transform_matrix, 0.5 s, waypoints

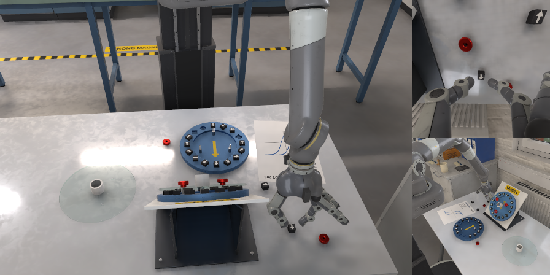R 700 162 789, 20 0 -98, 12 99 2, 28, tips 0 -27 176, 30 125 157, 0 25 178, -30 125 156. Base. Camera 1176 -184 1600, -71 15 -69, 20 98 1
matrix: -0.971 0.123 0.203 0.700 0.125 0.992 -0.002 0.162 -0.202 0.023 -0.979 0.789; gripper: 0.028; thumb: 0.000 -0.027 0.176; index: 0.030 0.125 0.157; middle: 0.000 0.025 0.178; ring: -0.030 0.125 0.156
base: 0.000 0.000 0.000

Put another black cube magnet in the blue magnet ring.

matrix: -0.970 0.123 0.209 0.700 0.126 0.992 0.001 0.162 -0.207 0.027 -0.978 0.767; ring: -0.030 0.125 0.157
base: 0.000 0.000 0.001
